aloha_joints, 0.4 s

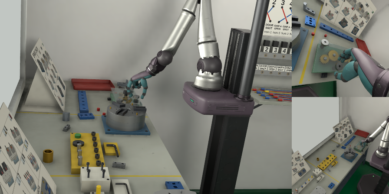R joints 73 24 54 144 48 -27 -52, 364 -121 72, -1 0 -100, 88 -47 0, 42, tips 15 18 124, 24 75 125, 6 74 125, -9 40 66, -21 39 59. Torso joints 704. Base. Camera 806 1627 631, -26 -92 -30, -97 23 11
[1.267, 0.427, 0.939, 2.521, 0.840, -0.469, -0.908, 0.43, 0.015, 0.018, 0.124, 0.024, 0.075, 0.125, 0.006, 0.074, 0.125, -0.009, 0.040, 0.066, -0.021, 0.039, 0.059, 0.704, 0.000, 0.000, 0.000]

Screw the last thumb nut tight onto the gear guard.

[1.668, 0.671, 1.068, 2.334, 0.086, 0.187, -1.291, 0.44, 0.015, 0.017, 0.124, 0.024, 0.075, 0.125, 0.006, 0.076, 0.125, -0.010, 0.039, 0.065, -0.021, 0.039, 0.059, 0.705, 0.000, 0.000, 0.000]
